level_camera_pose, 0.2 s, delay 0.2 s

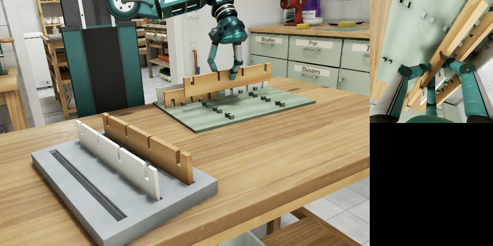R 120 195 890, 0 100 0, -44 0 90, 25, tips 0 -10 153, 22 13 152, -23 13 152. Base. Camera 289, -2 36 93, 100 6 0
R530549472500600500456500590025t500500500i500500500m500500500 B500500500

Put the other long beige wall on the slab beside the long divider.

R525542466500600500460500592010t500506497i498499499m501499500
